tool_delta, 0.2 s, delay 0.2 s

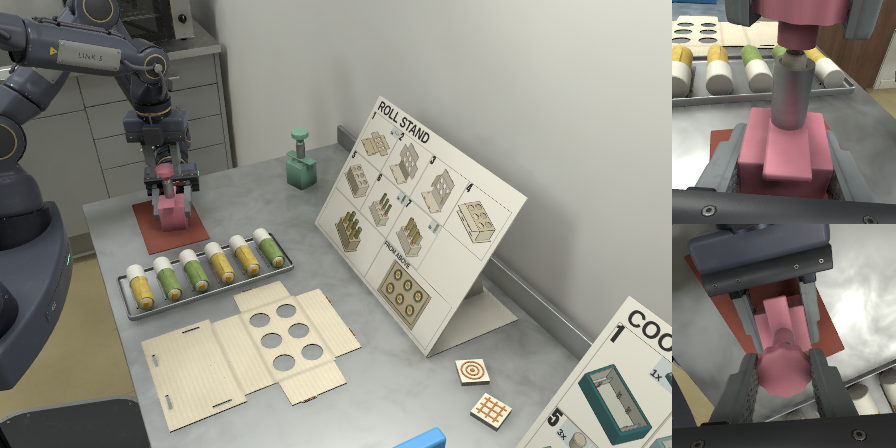R -346 592 1025, -1 100 0, 100 1 5, 37. L -345 688 1015, 18 26 -95, -98 0 -18, 51. Base. Camera 1610, 0 58 82, 100 1 0

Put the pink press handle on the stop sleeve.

R500500500500500500510 L500500500500500500490 B500500500
